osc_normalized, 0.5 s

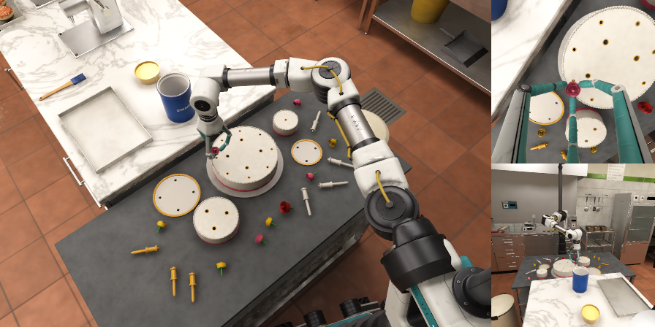R 333 -716 130, 0 0 -100, -54 84 0, 27, tips 0 -20 199, 17 10 199, -17 9 199. Base. Camera 398 22 1258, -12 -50 -86, -96 28 -3

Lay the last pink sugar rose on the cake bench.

[0.308, 0.125, -0.015, -0.136, -0.120, 0.072, 0.86, 0.000, -0.017, 0.014, 0.025, 0.018, 0.012, -0.026, 0.017, 0.012, 0.000, 0.000, 0.000]
